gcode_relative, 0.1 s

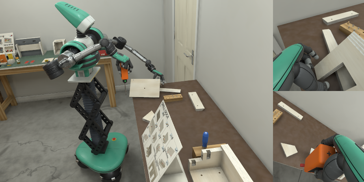R 401 -345 417, 0 -1 -100, 100 9 0, 34, tips 2 19 123, 23 66 125, 7 71 126, -10 43 55, -22 42 51. L 567 228 37, 0 -57 -82, -100 0 0, 45, tips 15 -6 124, 15 -87 125, 7 -44 74, -10 -40 66, -21 -39 59. Base. Camera 714 -1606 971, -17 86 -48, 99 15 -8

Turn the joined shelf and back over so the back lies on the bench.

T1 G91 G1 X0.0 Y0.0 Z0.0 A0.0 B0.0 C0.0 S19.6
T2 G91 G1 X0.6 Y4.4 Z6.6
